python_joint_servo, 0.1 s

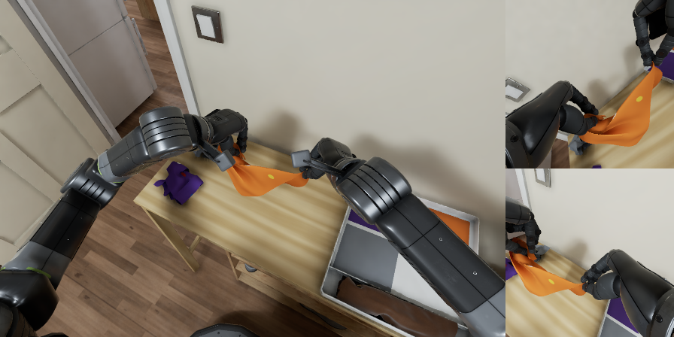R joints 98 41 -82 105 73 -58 65, 525 -45 1126, 3 42 -91, 97 21 12, 0, tips 14 40 125, 24 50 126, 7 47 126, -10 43 56, -22 41 51. L joints 71 31 -43 114 41 -99 45, 519 119 1126, 22 -3 -97, -96 16 -22, 0, tips 14 -35 124, 23 -48 125, 6 -51 125, -10 -43 56, -22 -42 51. Torso joints 312. Base. Camera 182 -123 1613, 50 31 -81, 47 -88 -5
right.servo_j([1.713, 0.707, -1.423, 1.824, 1.275, -1.008, 1.129])
right.gripper.move(0.000)
right.move_thumb(0.014, 0.040, 0.125)
right.move_index(0.024, 0.050, 0.126)
right.move_middle(0.007, 0.047, 0.126)
right.move_ring(-0.010, 0.043, 0.056)
right.move_little(-0.022, 0.041, 0.051)
left.servo_j([1.238, 0.534, -0.755, 1.987, 0.722, -1.732, 0.785])
left.gripper.move(0.000)
left.move_thumb(0.014, -0.035, 0.124)
left.move_index(0.023, -0.048, 0.125)
left.move_middle(0.006, -0.051, 0.125)
left.move_ring(-0.010, -0.043, 0.056)
left.move_little(-0.022, -0.042, 0.051)
torso.move(0.312)
base.move(0.000, 0.000, 0.000)

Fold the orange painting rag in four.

right.servo_j([1.747, 0.687, -1.436, 1.825, 1.244, -1.061, 1.142])
right.move_thumb(0.016, 0.055, 0.119)
right.move_index(0.022, 0.044, 0.124)
right.move_middle(0.006, 0.040, 0.122)
right.move_little(-0.021, 0.041, 0.052)
left.servo_j([1.230, 0.539, -0.754, 1.988, 0.722, -1.735, 0.790])
left.move_thumb(0.016, -0.052, 0.119)
left.move_index(0.021, -0.042, 0.123)
left.move_middle(0.006, -0.045, 0.122)
left.move_ring(-0.011, -0.042, 0.056)
left.move_little(-0.021, -0.042, 0.051)
